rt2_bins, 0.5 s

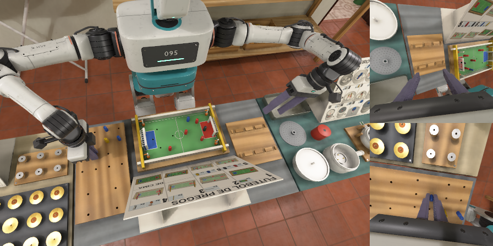R 386 -344 19, 0 0 -100, -100 0 0, 12. L 390 363 139, 0 -34 -94, 0 -94 34, 76. Base. Camera 672 -116 747, -43 18 -89, 23 97 8

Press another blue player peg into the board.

0 128 128 151 128 128 128 255 128 128 128 128 128 128 103 128 128 128
